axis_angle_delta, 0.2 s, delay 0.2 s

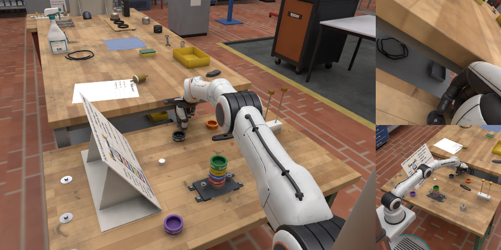R 936 -69 1, 0 0 -100, 100 -9 0, 5, tips 24 48 154, 25 86 157, 9 62 106, -14 57 94, -31 56 85. Base. Camera -100 295 725, 78 -30 -55, -34 -94 3

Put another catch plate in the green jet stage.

position: 0.0 0.0 -0.1; rotation: -0.05 1.00 -0.06 0.1; gripper: 0.0; thumb: 0.0 0.4 0.0; index: 0.1 -0.5 0.0; middle: 0.0 0.0 0.0; ring: 0.0 0.0 0.0; little: 0.0 0.0 0.0
